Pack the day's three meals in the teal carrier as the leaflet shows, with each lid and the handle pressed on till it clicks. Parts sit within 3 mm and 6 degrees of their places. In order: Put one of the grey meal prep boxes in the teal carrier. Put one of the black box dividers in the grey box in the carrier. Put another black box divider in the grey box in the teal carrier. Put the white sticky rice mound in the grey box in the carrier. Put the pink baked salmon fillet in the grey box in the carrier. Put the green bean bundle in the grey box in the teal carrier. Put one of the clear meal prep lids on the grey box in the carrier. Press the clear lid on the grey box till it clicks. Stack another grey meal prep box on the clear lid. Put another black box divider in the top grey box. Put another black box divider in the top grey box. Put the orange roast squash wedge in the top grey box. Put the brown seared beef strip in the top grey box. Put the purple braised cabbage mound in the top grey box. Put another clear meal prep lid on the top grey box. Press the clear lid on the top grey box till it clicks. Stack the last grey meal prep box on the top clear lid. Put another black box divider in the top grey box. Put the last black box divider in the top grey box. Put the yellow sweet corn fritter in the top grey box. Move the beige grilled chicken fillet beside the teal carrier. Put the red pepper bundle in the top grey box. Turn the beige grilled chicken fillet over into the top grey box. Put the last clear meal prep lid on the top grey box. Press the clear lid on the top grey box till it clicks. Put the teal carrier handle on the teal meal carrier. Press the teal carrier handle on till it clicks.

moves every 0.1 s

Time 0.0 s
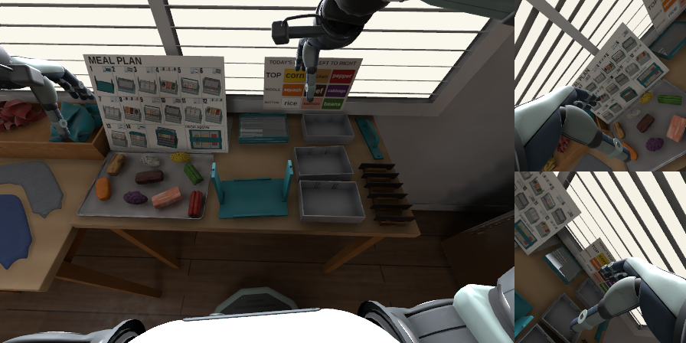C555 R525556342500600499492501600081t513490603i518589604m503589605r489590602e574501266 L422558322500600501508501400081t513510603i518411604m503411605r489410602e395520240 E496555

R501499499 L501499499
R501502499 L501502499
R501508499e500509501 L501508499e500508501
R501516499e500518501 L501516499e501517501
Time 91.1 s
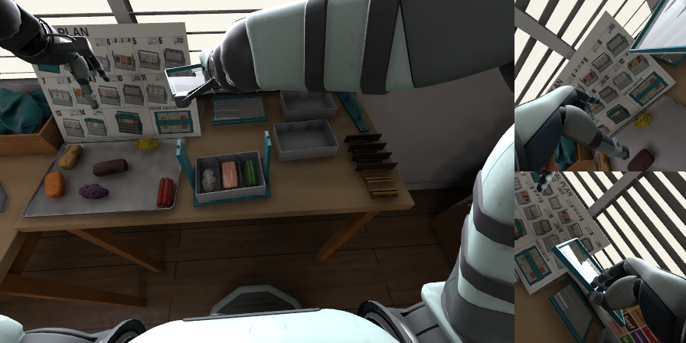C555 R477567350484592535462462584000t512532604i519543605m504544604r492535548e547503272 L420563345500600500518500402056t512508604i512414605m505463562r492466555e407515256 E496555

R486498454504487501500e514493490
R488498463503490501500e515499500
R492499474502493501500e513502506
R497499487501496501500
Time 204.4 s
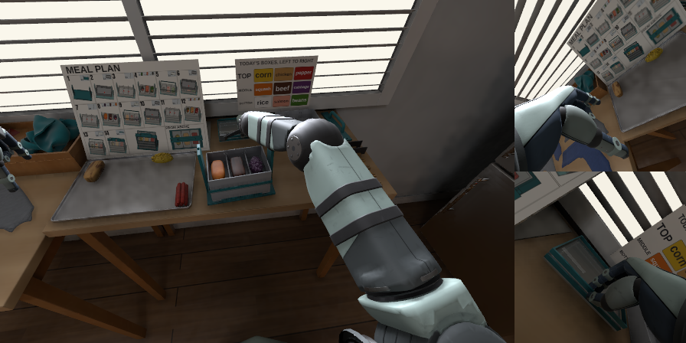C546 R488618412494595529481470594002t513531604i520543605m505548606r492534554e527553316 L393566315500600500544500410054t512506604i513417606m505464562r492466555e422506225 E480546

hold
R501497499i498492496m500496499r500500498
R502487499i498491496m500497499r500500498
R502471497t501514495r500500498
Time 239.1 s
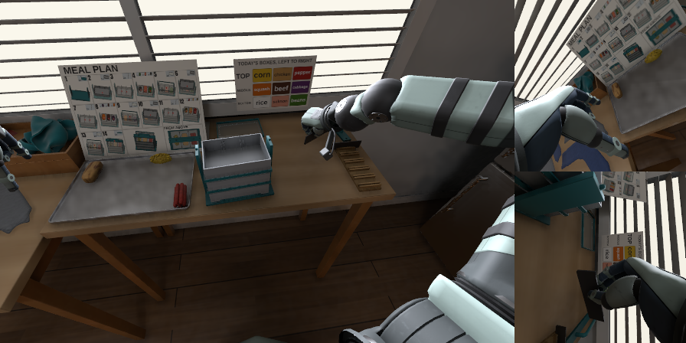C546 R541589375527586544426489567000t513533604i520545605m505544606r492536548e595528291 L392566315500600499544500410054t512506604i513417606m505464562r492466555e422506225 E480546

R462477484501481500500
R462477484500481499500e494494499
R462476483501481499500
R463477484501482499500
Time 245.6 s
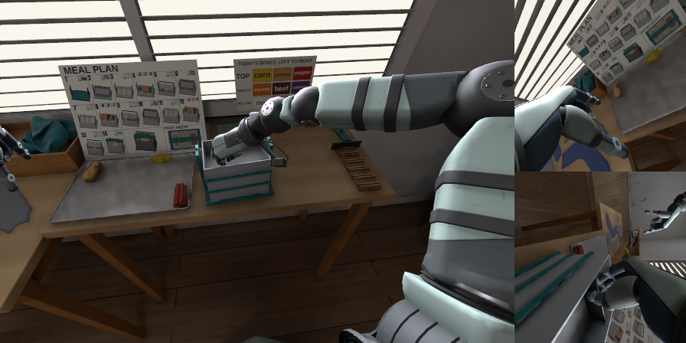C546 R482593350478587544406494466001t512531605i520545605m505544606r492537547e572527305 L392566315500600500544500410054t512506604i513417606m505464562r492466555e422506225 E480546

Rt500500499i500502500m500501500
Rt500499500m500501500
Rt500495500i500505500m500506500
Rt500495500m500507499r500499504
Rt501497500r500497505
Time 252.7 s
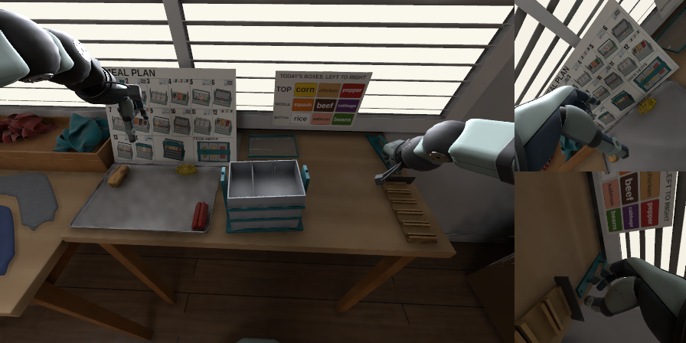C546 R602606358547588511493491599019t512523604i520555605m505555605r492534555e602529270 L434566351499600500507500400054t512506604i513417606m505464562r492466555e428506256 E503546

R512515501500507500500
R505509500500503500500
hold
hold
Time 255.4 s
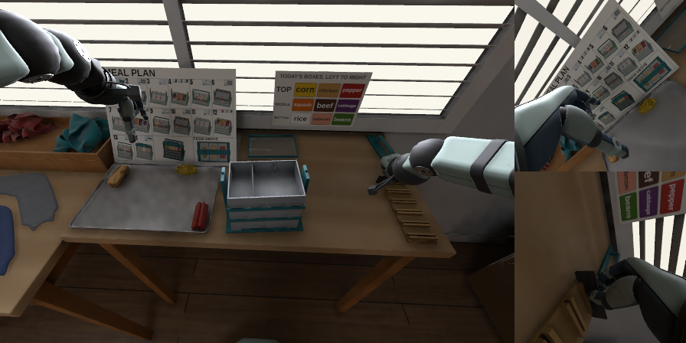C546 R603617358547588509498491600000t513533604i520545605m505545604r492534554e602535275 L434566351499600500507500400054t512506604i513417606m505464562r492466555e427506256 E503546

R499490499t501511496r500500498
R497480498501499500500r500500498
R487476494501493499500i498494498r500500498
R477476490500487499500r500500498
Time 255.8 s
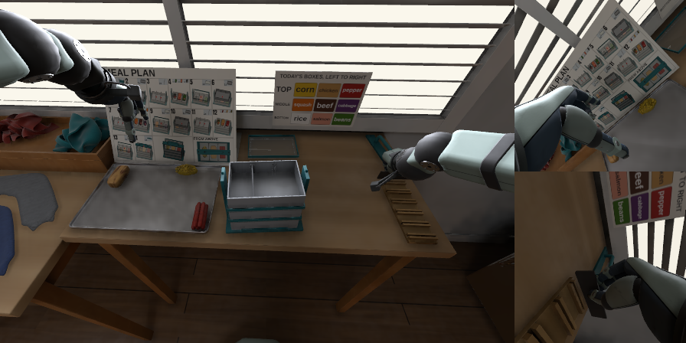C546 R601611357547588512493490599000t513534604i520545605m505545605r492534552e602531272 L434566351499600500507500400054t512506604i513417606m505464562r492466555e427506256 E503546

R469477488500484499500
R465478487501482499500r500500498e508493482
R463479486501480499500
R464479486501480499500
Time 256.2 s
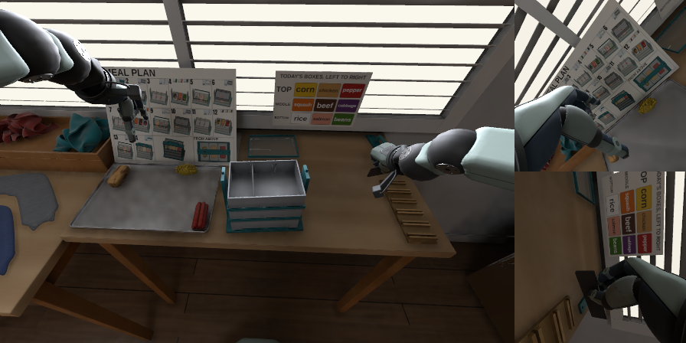C546 R587602352543587524468490594000t513534604i520545605m505545605r492534549e606527264 L434566351499600500507500400054t512506604i513417606m505464562r492466555e427506256 E503546

R463478486501480499500r500501498
R464479487501481500500
R464479487500481500500
R464478486500480499500
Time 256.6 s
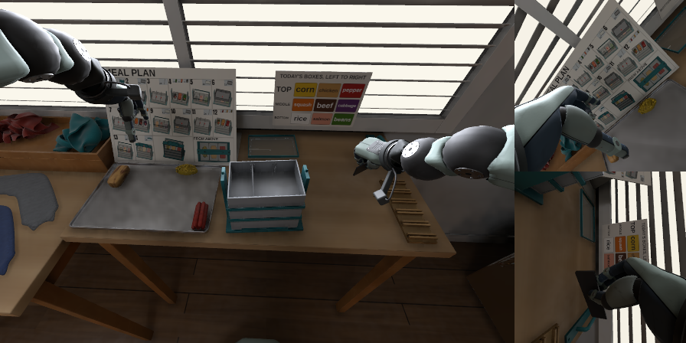C546 R571592347535586537442489581000t513534604i520545605m505545605r492535548e607525258 L434566351499600500507500400054t512506604i513417606m505464562r492466555e427506256 E503546

R464479486501480499500r500501499
R464479487501481499500
R464479487501481499500
R464478487500480499500
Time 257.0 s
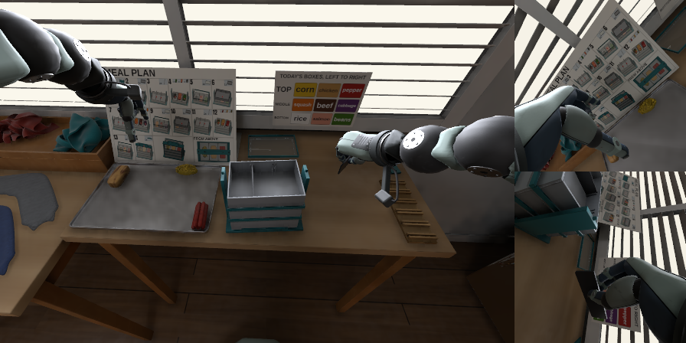C546 R555583342524585547421489560000t513534604i520545605m505545605r492536547e607522254 L434566351499600500507500400054t512506604i513417606m505464562r492466555e428506256 E503546

R464478487500480499500
R465479487501481500500e497498501
R465479487501481500500e497498503
R465479487501481499500
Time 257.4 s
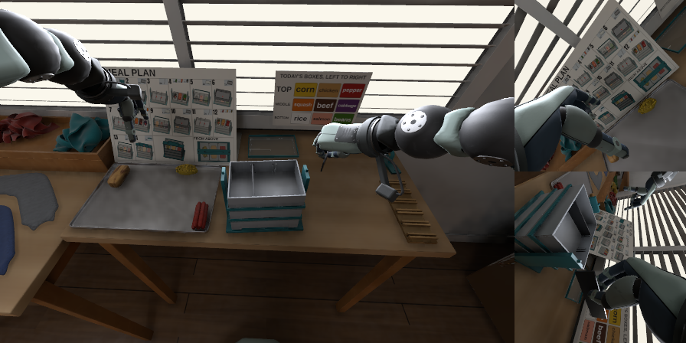C546 R540574337510584553407489535000t513534604i520545605m505545605r492536547e605520253 L434566351499600500507500400054t512506604i513417606m505464562r492466555e428506256 E503546

R464478487501480499500
R464480487500480499500
R465484488500480499500
R467492489501482500500
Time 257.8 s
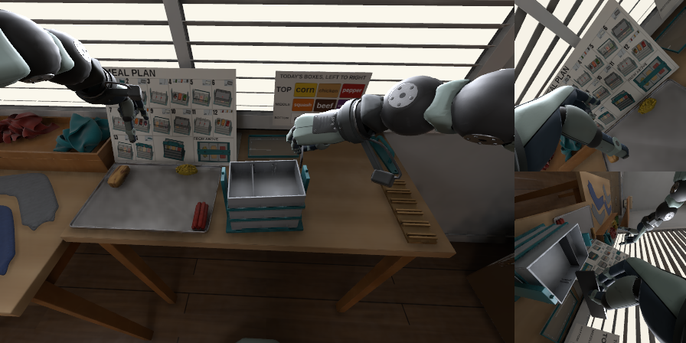C546 R524566331496584554401491506000t513534604i520545605m505545605r492536547e601517256 L434566351499600500507500400054t512506604i513417606m505464562r492466555e428506256 E503546

R472511491501485500500
R479529492501488500500
R489534495500493500500
R497529498
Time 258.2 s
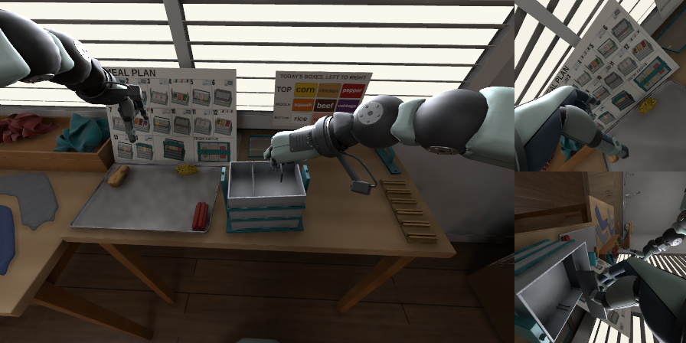C546 R514575328486583553401491488000t513534604i520545605m505545605r492536547e598519262 L434566351499600500507500400054t512506604i513417606m505464562r492466555e428506256 E503546

R500516499
hold
hold
hold
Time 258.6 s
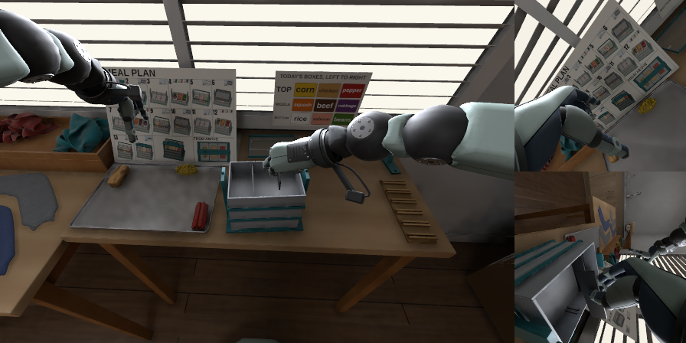C546 R514580328486583553401491488000t513534604i520545605m505545605r492536547e598520264 L434566351499600500507500400054t512506604i513417606m505464562r492466555e428506256 E503546

hold
hold
R501500499
R501500499
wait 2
R501504498501500502500
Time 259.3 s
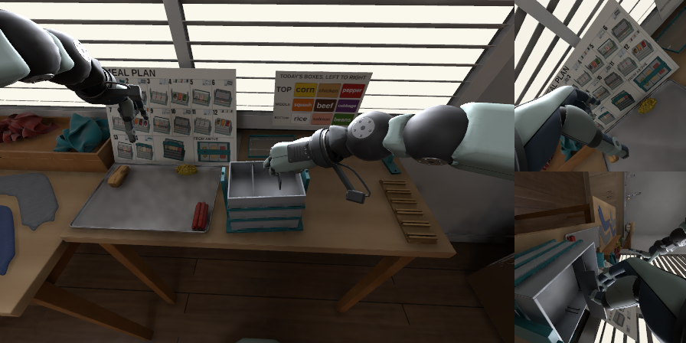C546 R514580328486583553401491488000t513534604i520545605m505545605r492536547e598520264 L434566351499600500507500400054t512506604i513417606m505464562r492466555e428506256 E503546

R501508498501500503500
R501510498500500502500
R501508498
R500504497
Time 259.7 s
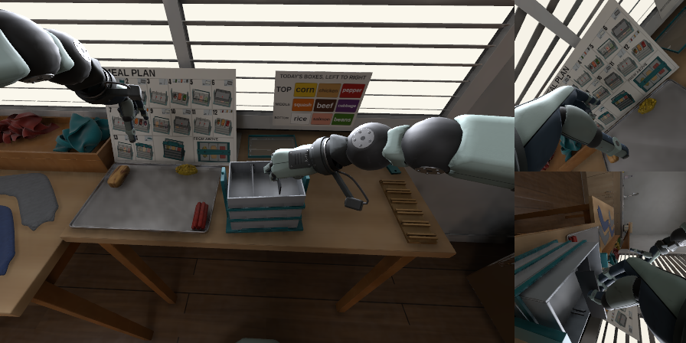C546 R515583328484583553401488488000t513534604i520545605m505545605r492536547e600522265 L434566351499600500507500400054t512506604i513417606m505464562r492466555e427506256 E503546

R500501496
R500501498495500500500
R500502500491500500500e497504508
R500504501
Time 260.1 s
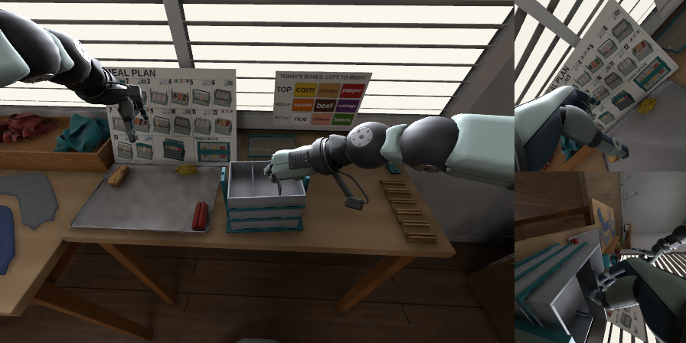C546 R515584327484586548401488489000t513534604i520545605m505545605r492536547e599523267 L434566351499600500507500400054t512506604i513417606m505464562r492466555e428506256 E503546

R500505501498500500500t501510497i499495498m499494497
hold
hold
hold
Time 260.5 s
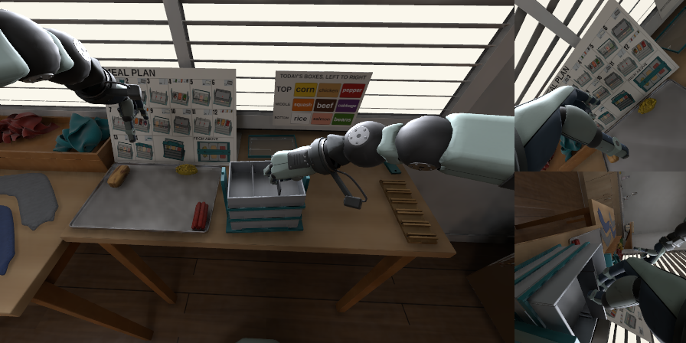C546 R515586328484587546401488489000t512534604i520545605m504545605r492536547e599524268 L434566351499600500507500400054t512506604i513417606m505464562r492466555e428506256 E503546

R500500499
R500501499
R500507499500500499500
R500512499500500498500
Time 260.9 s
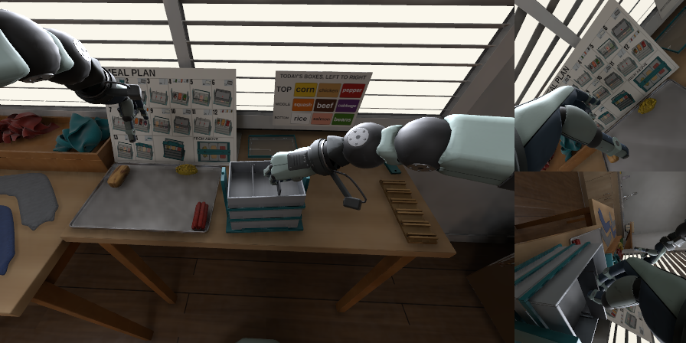C546 R515587328484587546401488489000t512534604i520545605m504545605r492536547e599524268 L434566351499600500507500400054t512506604i513417606m505464562r492466555e428506256 E503546

R500515499500500497500
R499514499
R500508499500500499500
Rt501510496m500496498
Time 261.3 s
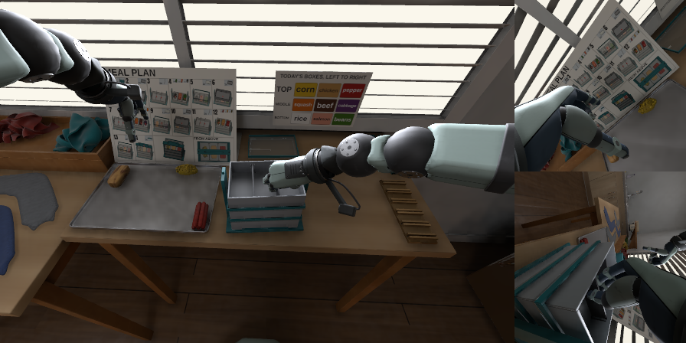C546 R515593328487588546401491489000t512534604i520545605m504545605r492536547e597524270 L434566351499600500507500400054t512506604i513417606m505464562r492466555e428506256 E503546

hold
R500500499
hold
hold
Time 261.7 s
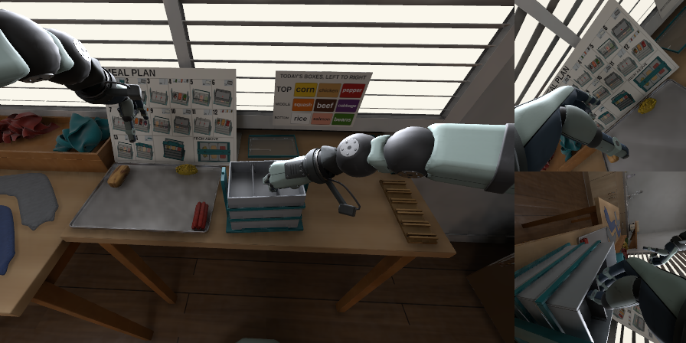C546 R515593328487588546401491489000t512534604i520545605m504545605r492536547e597524270 L434566351499600500507500400054t512506604i513417606m505464562r492466555e428506256 E503546

hold
R500500499
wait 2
Rt500505498i500498499m500498499 L501503501500505500500
Rt501500500i500500501m500499500 L503508502501510501500
Rt500499500i500501500m500501500 L503513504501514501500
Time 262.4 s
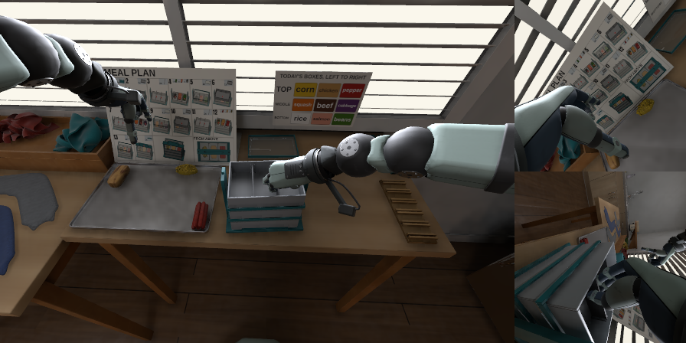C546 R514593328487588546401491489000t512533604i520546606m504545605r492536547e597524270 L435568352498600501497500400054t512506604i513417606m505464562r492466555e426506257 E503546

L503515505502516501500
R500500499t500499500i500501499m500501500 L504515506502518501500
R500498499i500502500m500502500 L504516505502519502500
R500491498t500496500i500505500m500504500 L504516505502519502500
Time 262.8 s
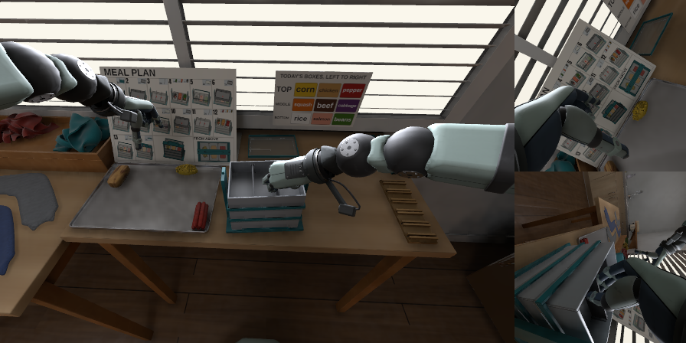C546 R515592327487588546401491489004t512531604i520547605m504547605r492536547e597524270 L436575355496600504470502404054t512506604i513417606m505464562r492466555e421510260 E503546

R500481498i500504500 L505515506501518501500
R501472499i500504500m500503500r500499504 L504515506501518501500
R504469500499502500500i500502500 L504516505502519501500
R512476502497509502500t500499500m501502500r500499504 L504516505502518501500
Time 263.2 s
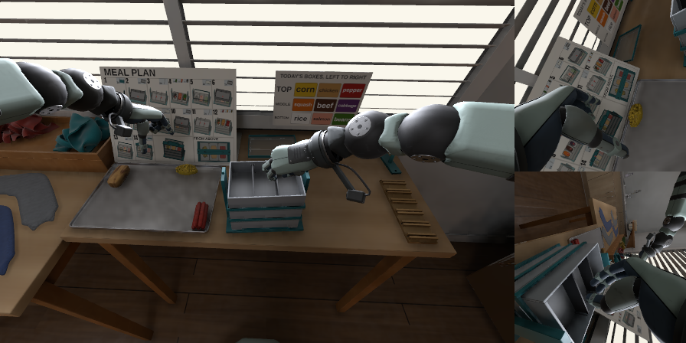C546 R516581328488588546401491492011t512528604i520552605m505551605r492535550e598521266 L438582358496600507445503416054t512506604i513417606m505464562r492466555e418515266 E503546

R519484504496515503500r500499505 L504516505502518501500
R524490505496517503500 L505516506501518501500
R525492506496518504500r500499504 L505516506501519501500
R524493506496518504500 L505515506502519501500
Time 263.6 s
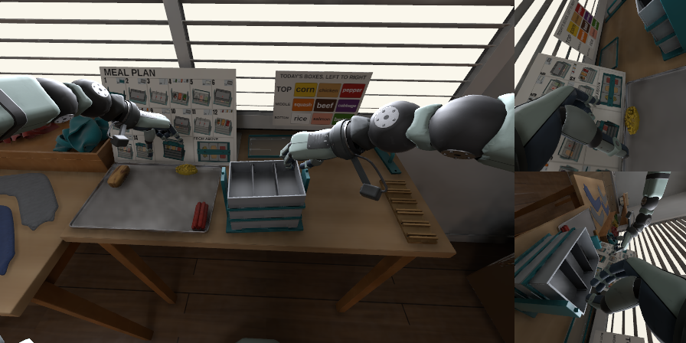C546 R526577331494591542403485518012t512527604i520552605m505552605r492534555e602520260 L440590361496599510425503434054t512506604i513417606m505464562r492466555e416520273 E503546

R523493505495518503500e508503492 L504515505502518501500
R523493505495518503500e507502492 L504516505502518502500
R524492506496517503500 L504516506502518502500
R525492506496517503500 L505515506502518501500
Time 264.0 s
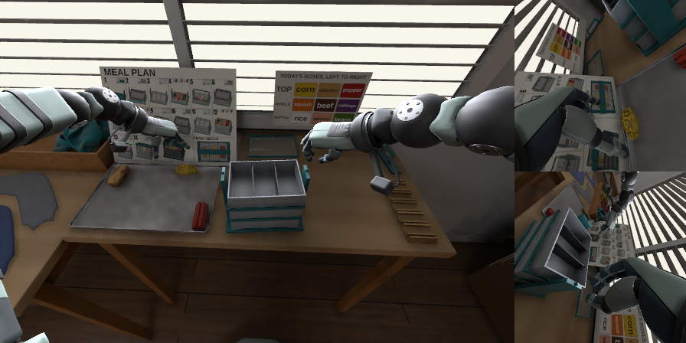C546 R536574334500593536411484544012t512527604i520552605m505552605r492534556e605521255 L441596364497599513410503457054t512506604i513417606m505464562r492466555e416527280 E503546

R524492505496518504500 L504516505501518501500
R523492505495518504500 L504516505501519501500
R523493506495517503500e503501498 L504515506502519501500
R524493506496517503500e504504501 L504515506502518501500
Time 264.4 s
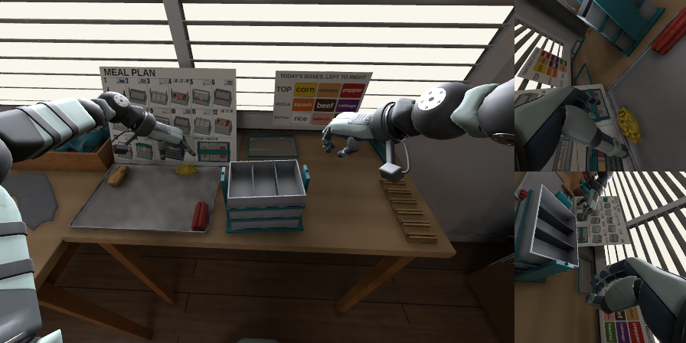C546 R546572336504596528427483566012t512527604i520552605m505552605r492534556e607521252 L443603367499599516401502484054t512506604i513417606m505464562r492466555e418537288 E503546

R525493506496518503500e503503500 L504516505501517501500
R524492505496518503500e501502502 L503517503501512501500
R523492505495518503500e500502504 L501516501501506501500
R523492505495518504500 L501509499501503500500
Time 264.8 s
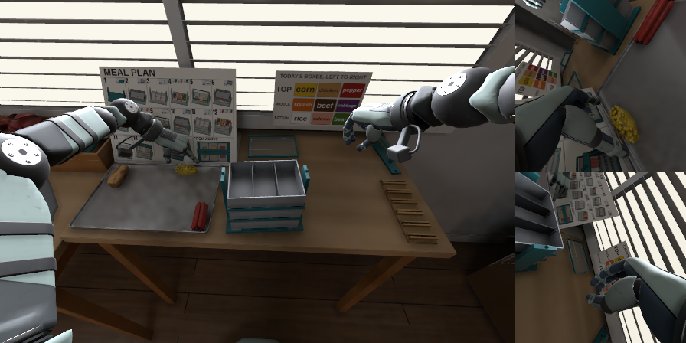C546 R557569339506598520448486584012t512527604i520552605m505552605r492534556e608522252 L444610369500599517400500499054t512506604i513417606m505464562r492466555e420545294 E503546

R524493505496517503500
R524492505496517503500
R524492505495518503500
R524493506495518503500
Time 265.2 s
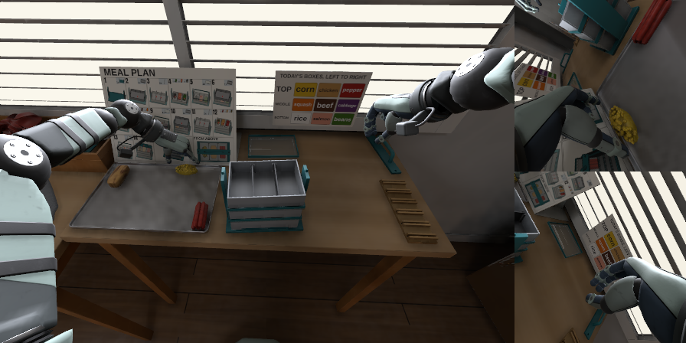C546 R567566342505599511473490596012t512527604i520552605m505552605r492534556e606520252 L444611369500598518400500500054t512506604i513417606m505464562r492466555e420546294 E503546

R524493506496517503500
R524493506496517503500
R524492505496518504500
R524493505495518504500
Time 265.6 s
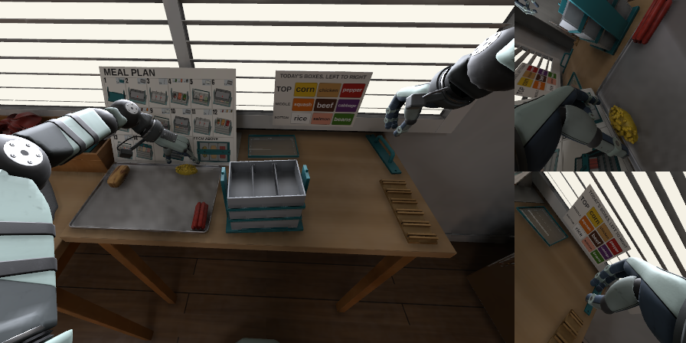C546 R577563345502600504499496600012t512527604i520552605m505552605r492534556e602518254 L444611369500598518400500500054t512506604i513417606m505464562r492466555e420546294 E503546

R522496505495516503500
R515505504497511501500
R508514502499506500500
R503511500
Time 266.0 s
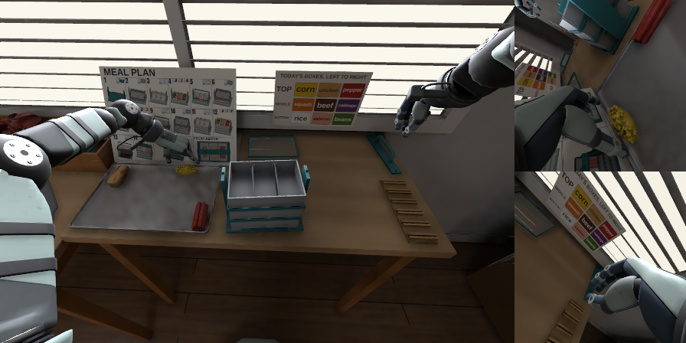C546 R583566346500600499513501599012t512527604i520552605m505552605r492534556e600517256 L444611369500598518400500500054t512506604i513417606m505464562r492466555e420546294 E503546

R501504498
hold
hold
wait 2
L500500499
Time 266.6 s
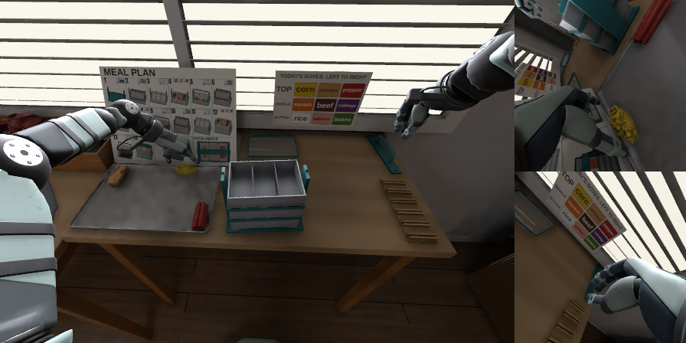C546 R583566346500600500513500599012t512527604i520552605m505552605r492534556e601518256 L444611369500598518400500500054t512506604i513417606m505464562r492466555e420546294 E503546

L499500499
hold
hold
hold
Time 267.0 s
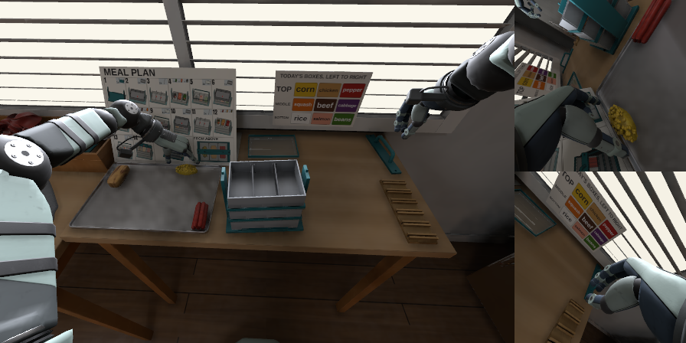C546 R583566346500600500513500599012t512527604i520552605m505552605r492534556e601518256 L444611369500598518400500500054t512506604i513417606m505464562r492466555e420546294 E503546

L501508498
L502516498
L501518498
L500515499t501498500i500499500
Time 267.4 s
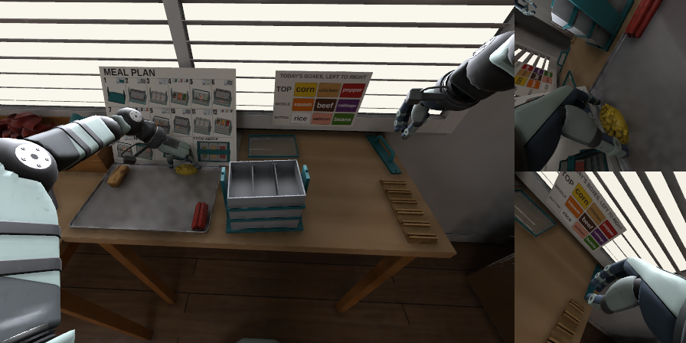C546 R583566346500600500513500599012t512527604i520552605m505552605r492534556e601518256 L444617369500598517400500500054t512506604i513417606m505464562r492466555e420548295 E503546

L500510499t501495500i500503500
hold
L501501498t500496500
Lt500495500i500503500
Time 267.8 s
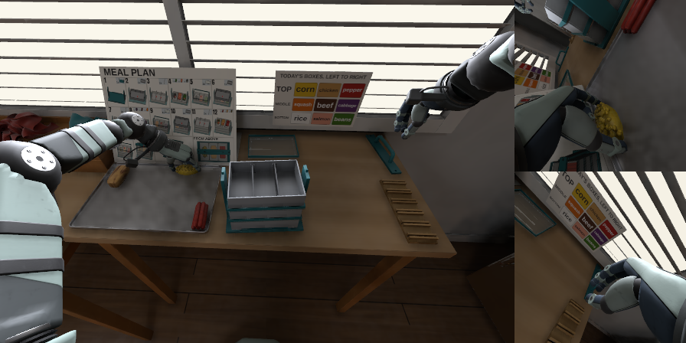C546 R583566346500600500513500599012t512527604i520552605m505552605r492534556e601518256 L444619369500598518400500500047t513501604i513419606m505464562r492466555e420550296 E503546

Lt499500500i500504500
Lt500499500i499500500
Lt500494501i500505501m500500499r500500499
Lt500487501i500509501m500500497r500500497
L500497499t501485501i501513501
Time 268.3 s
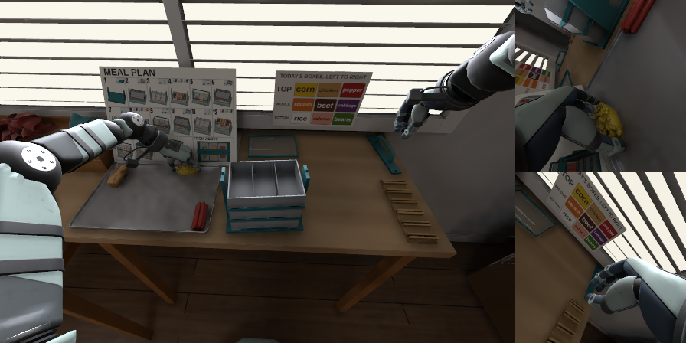C546 R583566346500600500513500599012t512527604i520552605m505552605r492534556e601518256 L444619369500598518400500500045t513500605i513421606m505464561r492466554e420550296 E503546

L500488498m500500497
L501478497500498500500m500500497r500500498
L508475493500492500500r500500498
L515475487500486500500t500487500m500500497r500500498
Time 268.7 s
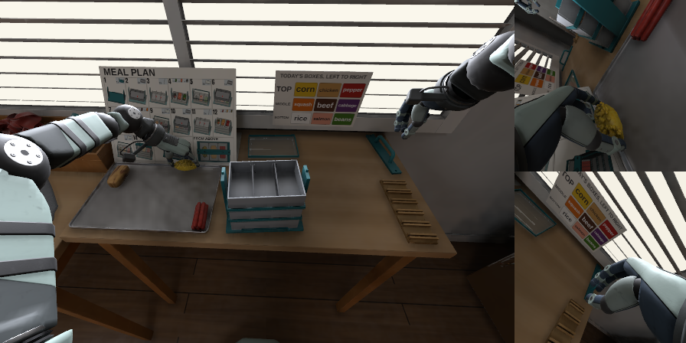C546 R583566346500600500513500599012t512527604i520552605m505552605r492534556e601518256 L446612368500598517400501495045t513499605i513421606m505463557r492466551e420543293 E503546

L519476484500483501500
L520478483500481501500m500500497r500500498
L520479483500481500500
L519479483500481500500e505472479
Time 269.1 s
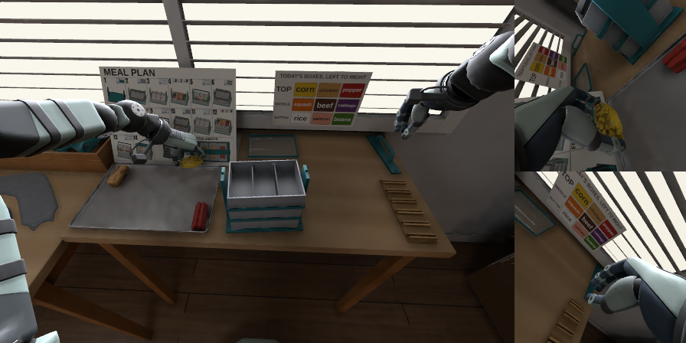C546 R583566346500600500513500599012t512527604i520552605m505552605r492534556e600518257 L454603362495598517405500468044t513499605i513421606m505463554r492466549e422527284 E503546

L519480484500481500500i500513501m500499499r500499498
L519479484500481500500
L519479484500482500500
L520478484500481500500
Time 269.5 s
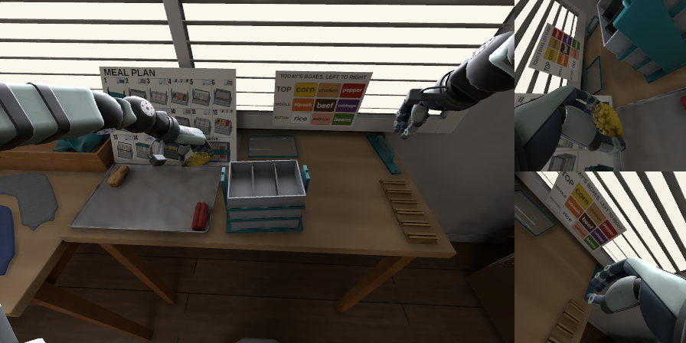C546 R583566346500600500513500599012t512527604i520552605m505552605r492534556e601518257 L462595355490598514418500443045t513499605i513421606m505463553r492465548e426516274 E503546

L520479483500481500500m500500499r500499499
L520479483500481501500
L520479484499481501500
L520479484500481500500
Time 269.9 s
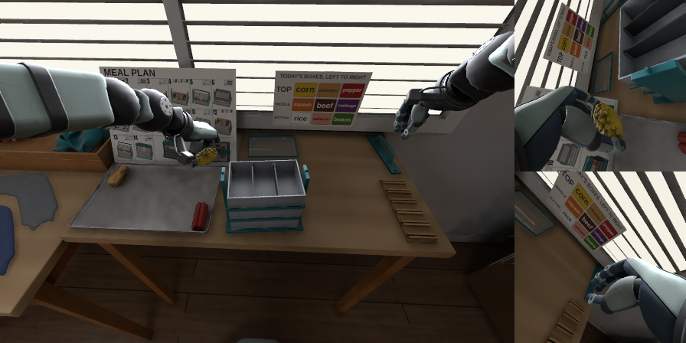C546 R583566346500600500513500599012t512527604i520552605m505552605r492534556e600518257 L471586349486598511437500422045t513499605i513421606m505463553r492464547e435507266 E503546

L519479484500481500500
L519479484500481500500
L519479484500481500500
L519479484500481500500
